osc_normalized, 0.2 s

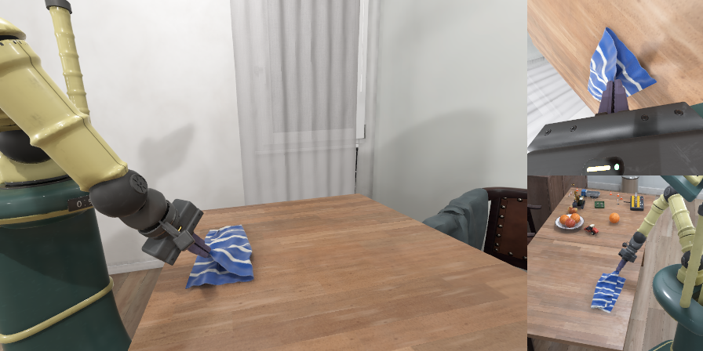R 458 156 81, -2 65 -76, 2 -76 -65, 2. Camera 847 -145 339, -57 80 -21, 82 57 -5

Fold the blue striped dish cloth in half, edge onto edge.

[-0.017, -0.027, -0.034, 0.023, 0.000, -0.031, 0.97]
